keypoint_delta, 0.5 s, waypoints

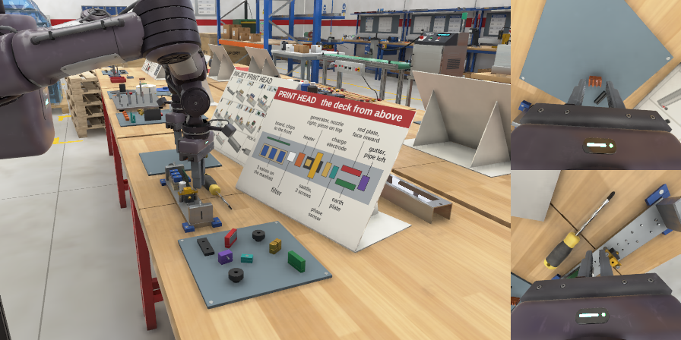R -144 377 960, -1 100 2, -26 2 -97, 12. L -232 384 1284, 0 100 0, 59 0 81, 38. Base. Camera 1329, 0 34 94, 100 0 0

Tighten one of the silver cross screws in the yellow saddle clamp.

R520500490493501500508500488 L501500498500499501500499501 B500499499
